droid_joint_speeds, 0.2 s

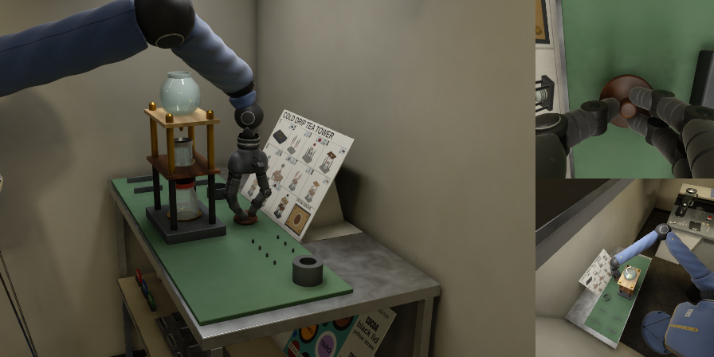R joints 111 19 -125 93 -62 20 -27, 820 -75 49, -3 0 -100, -99 -15 3, 7, tips 0 -16 176, 15 14 178, -15 14 178. Torso joints 603. Base. Camera 482 -1605 643, 24 92 -31, 97 -25 1

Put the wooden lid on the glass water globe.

[0.01, 0.00, 0.00, 0.00, 0.00, 0.01, 0.00, 1.00, 0.000, 0.000, 0.000, 0.000, 0.000, 0.000, 0.000, 0.000, 0.000, 0.000, 0.000, 0.000, 0.00]
